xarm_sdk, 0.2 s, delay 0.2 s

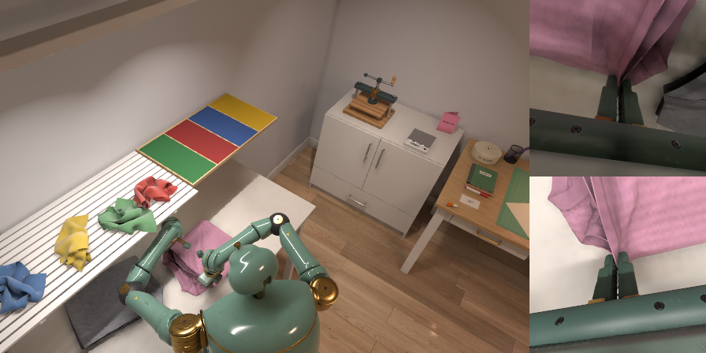R 397 106 843, 12 8 -99, 58 -82 0, 4. L 617 248 844, 21 15 -97, -58 82 0, 5. Base. Camera -406 260 2302, 65 -29 -70, -33 -94 8
right.set_servo_cartesian([396.7, 106.5, 843.1, 179.8, -8.0, 35.2])
right.set_gripper_position(32)
left.set_servo_cartesian([617.1, 248.5, 843.9, 179.8, 15.2, -144.8])
left.set_gripper_position(38)
base.move(0.0, 0.0, 0.0)

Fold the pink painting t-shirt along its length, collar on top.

right.set_servo_cartesian([406.2, 91.3, 862.7, 180.1, -11.2, 34.8])
left.set_servo_cartesian([624.1, 237.1, 863.0, 180.2, 24.8, -144.7])
left.set_gripper_position(25)
